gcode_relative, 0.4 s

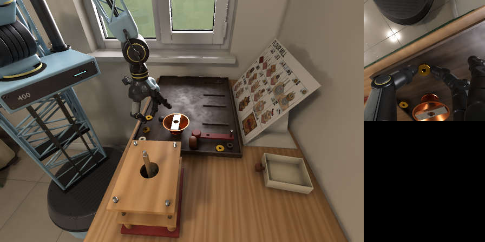R 453 227 898, 0 0 -100, 0 100 0, 26, tips 0 -26 175, 30 102 173, 0 23 178, -30 104 173. Camera 912 -141 1364, -46 60 -66, 81 59 -3

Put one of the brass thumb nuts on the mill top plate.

G91 G1 X-1.1 Y0.4 Z15.2 A0.0 B0.0 C0.0 S10.5
M100 (thumb) 0.0 3.8 -0.8
M100 (index) 0.0 -2.2 1.1
M100 (middle) 0.0 -6.1 -1.5
